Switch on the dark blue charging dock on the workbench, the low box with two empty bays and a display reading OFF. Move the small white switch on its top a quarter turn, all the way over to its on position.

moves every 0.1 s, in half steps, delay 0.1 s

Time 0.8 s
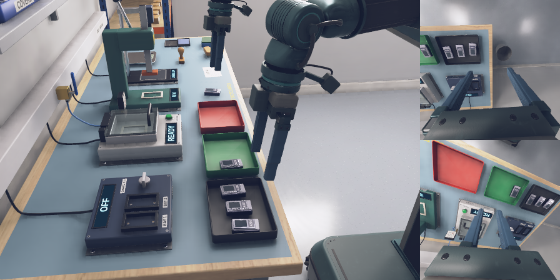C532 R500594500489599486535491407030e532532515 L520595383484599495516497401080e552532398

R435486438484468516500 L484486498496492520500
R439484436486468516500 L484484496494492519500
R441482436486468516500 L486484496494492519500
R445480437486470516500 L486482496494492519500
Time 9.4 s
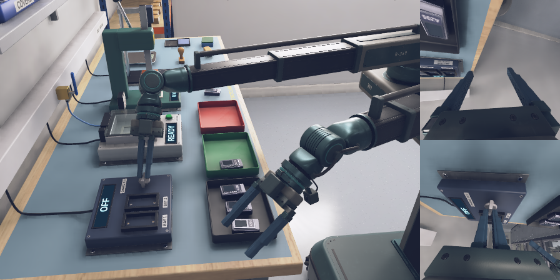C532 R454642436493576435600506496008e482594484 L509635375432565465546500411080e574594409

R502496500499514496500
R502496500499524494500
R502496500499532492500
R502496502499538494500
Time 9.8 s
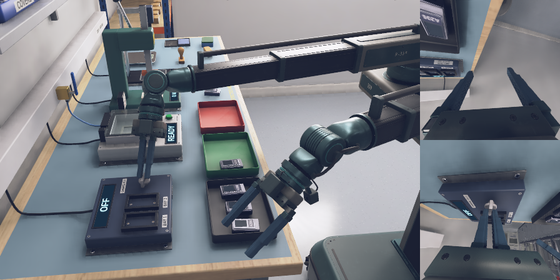C532 R454642436487576436599503483008e484594484 L509635375432565465546500411080e574594409

R502496502499540496500
R502496502498538498500
R502496502498538500500
R502496502500538500500
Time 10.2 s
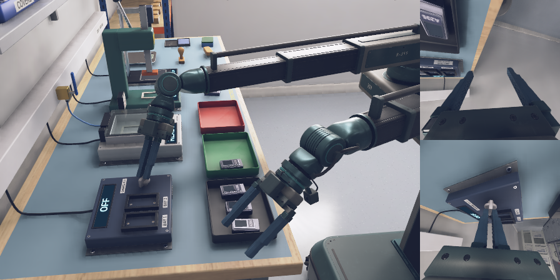C532 R453642436472576442590500456008e493594482 L509635375432565465546500411080e574594409

R502496500500538502500
R502496500500538502500
R502496502500540500500
R502496502500540500500
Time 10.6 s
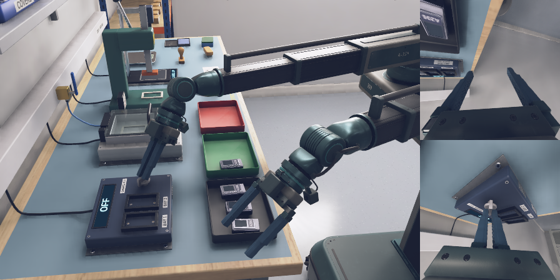C532 R453642436456576452574500432008e502594477 L509635375432565465546500411080e574594409

R504494502500538502500
R504494500500538502500
R504494500500538502500
R504494500500538500500
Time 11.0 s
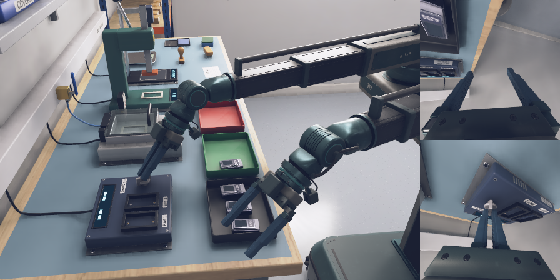C532 R453642437444576467551500414008e509594470 L509635375432565465546500411080e574594409

R504494500500538500500
R504494500500538500500
R504494500500538500500
R504494500500534502500
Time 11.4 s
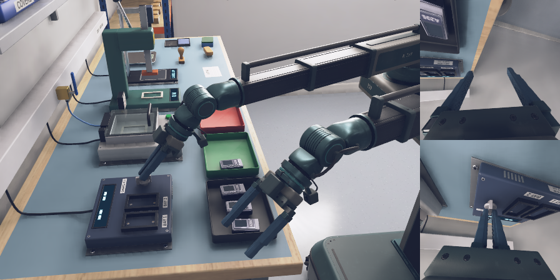C532 R452642437437576484524500403008e513594461 L509635375432565465546500411080e574594409

R504494500500528502500
R504494499500520500500
hold
hold
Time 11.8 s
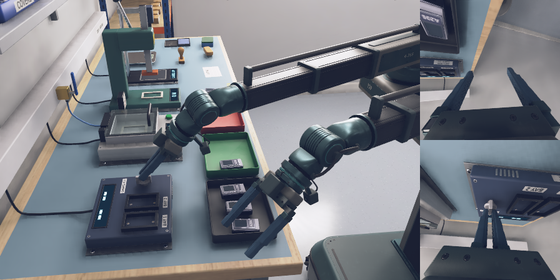C532 R452642437435576496507500400008e514594453 L509635375432565465546500411080e574594409

hold
R504494499500502502522
hold
hold
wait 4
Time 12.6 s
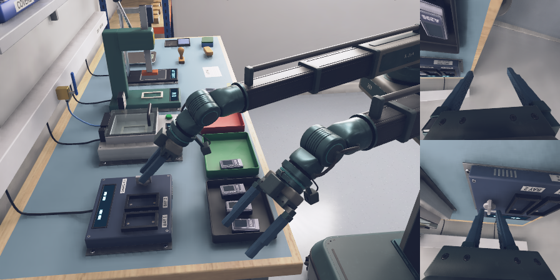C532 R453642437435576496507500400030e515594453 L509635375432565465546500411080e574594409

R502498502500500500500 L502496502
R514490502500500504500
R534476504498500514500
R560460505499498524500
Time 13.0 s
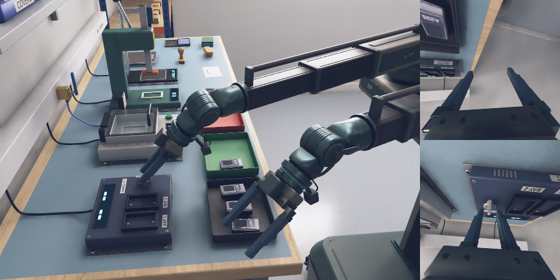C532 R453642437434575496506500400030e516594453 L509635375432565465546500411080e574594409

R580444508498498532500
R584440508498498534500
R574448507497498528500
R550462504498500520500
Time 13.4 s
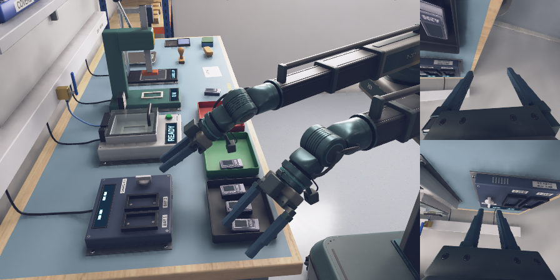C532 R468632438421561494507500400030e538594456 L509635375432565465546500411080e574594409

R522480503
R504492502
hold
hold
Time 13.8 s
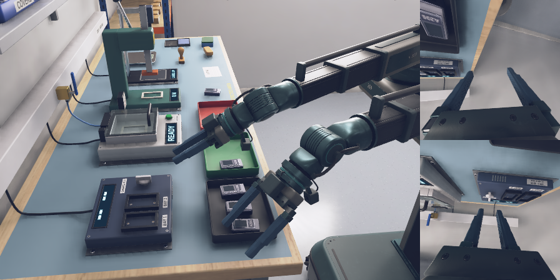C532 R474628439416554494507500400030e547594458 L509635375432565465546500411080e574594409

hold
L502496502
hold
hold
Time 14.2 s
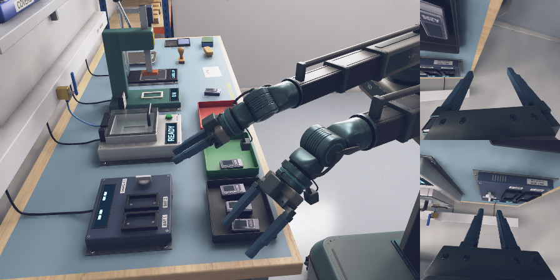C532 R474628439416553494507500400030e547594458 L509635375432565465546500411080e574594409

hold
hold
hold
hold
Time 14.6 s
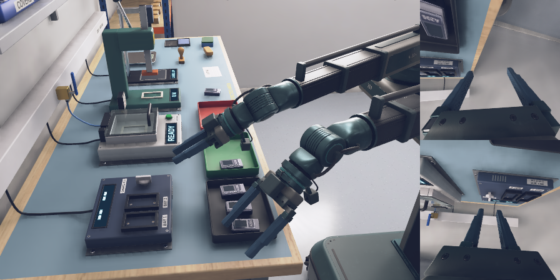C532 R474628439416553494507500400030e547594458 L509635375432565465546500411080e574594409

done
